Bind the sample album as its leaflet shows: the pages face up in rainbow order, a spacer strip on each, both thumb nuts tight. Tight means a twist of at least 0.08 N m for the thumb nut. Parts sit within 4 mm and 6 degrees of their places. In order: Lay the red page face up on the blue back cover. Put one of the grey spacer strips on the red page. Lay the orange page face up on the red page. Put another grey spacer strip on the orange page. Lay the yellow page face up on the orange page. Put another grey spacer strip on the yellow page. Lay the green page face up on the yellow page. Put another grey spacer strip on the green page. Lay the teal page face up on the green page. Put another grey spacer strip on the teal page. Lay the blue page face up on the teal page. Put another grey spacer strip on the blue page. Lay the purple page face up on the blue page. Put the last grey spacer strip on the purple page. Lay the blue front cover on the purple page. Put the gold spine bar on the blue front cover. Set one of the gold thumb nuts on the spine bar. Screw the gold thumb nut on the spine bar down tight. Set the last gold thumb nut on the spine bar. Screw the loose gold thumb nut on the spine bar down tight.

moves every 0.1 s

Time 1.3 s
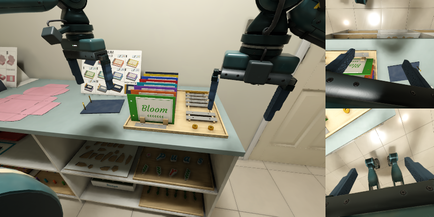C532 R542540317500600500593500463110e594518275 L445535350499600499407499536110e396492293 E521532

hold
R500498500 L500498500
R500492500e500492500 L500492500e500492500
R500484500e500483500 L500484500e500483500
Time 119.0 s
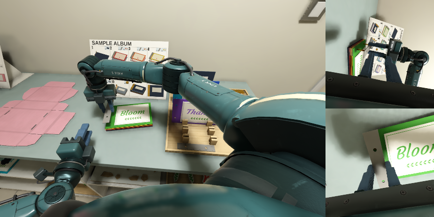C544 R435605361500600501599500513027e508548340 L432589324486509599505401509026e379558232 E464544

R500503501
hold
R499501500
R500502499
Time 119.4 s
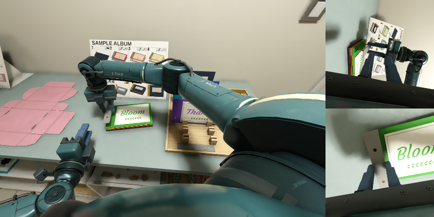C544 R435605361500600501599500513027e508548339 L432589324486509599505401509026e379558232 E464544

R501502499
R502501500
R501502501
hold
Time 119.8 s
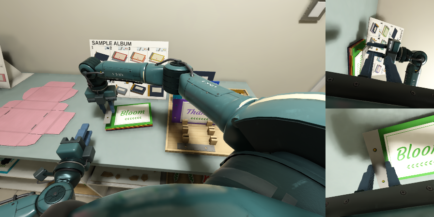C544 R436606361500600501599500513027e508549340 L432589324486509599505401509026e379558232 E464544

R499502500
R499502500
R500503500
hold
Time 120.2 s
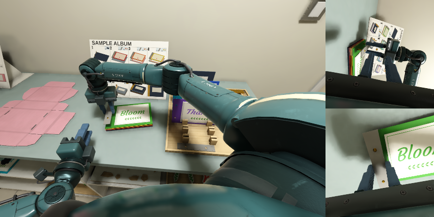C544 R435607361500600501599500513027e508549339 L432589324486509599505401509026e379558232 E464544

hold
hold
R500505500
R500510500
R500512500
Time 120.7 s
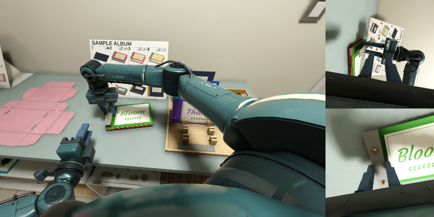C544 R436609361500600501599500513027e508550339 L432589324486509599505401509026e379558232 E464544

R500510500500500500514
R500506500500500500509
hold
hold
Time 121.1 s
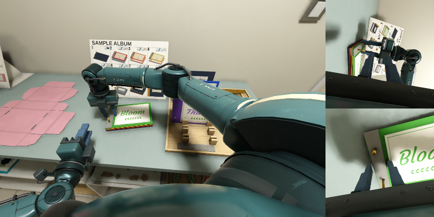C544 R435612361500600501599500513036e507551339 L432589324486509599505401509026e379558232 E464544

R500498500
R500487500
R503473500500501500500
R514465500499506502500
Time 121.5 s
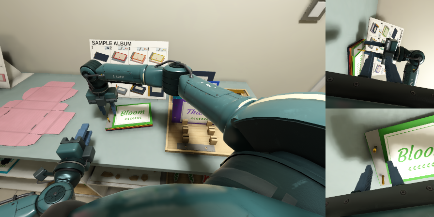C544 R436608361500600501599500513036e508549340 L432589324486509599505401510026e379558232 E464544

R527464500497511503500
R536468499495515504500
R538473498494517505500
R540476497494518505500
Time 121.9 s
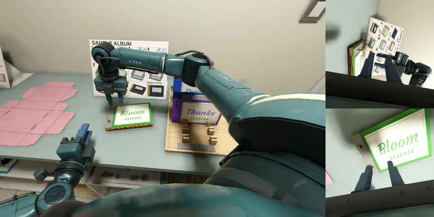C544 R449593361493600496600506493036e526545346 L432589324486509599505401509026e379558232 E464544

R542475498494518505500
R543473499494518505500
R543472499494518505500
R543473499494518505500
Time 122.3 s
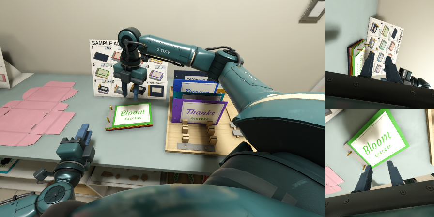C544 R467582360484598491594513467036e547543347 L432589324486509599505401509026e379558232 E464544

R542475499494517505500
R541479499494517505500
R540483499494518504503
R540487500494518504500
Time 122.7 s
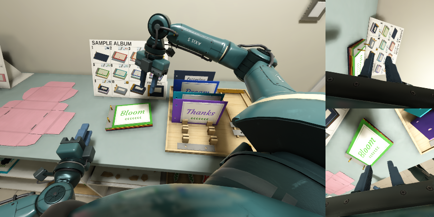C544 R484573359474596489581516443039e567541343 L432589324486509599505401509026e379558232 E464544

R540490500495517505494
R541494501495517505500
R541497501494518505500
R542499501494518505500
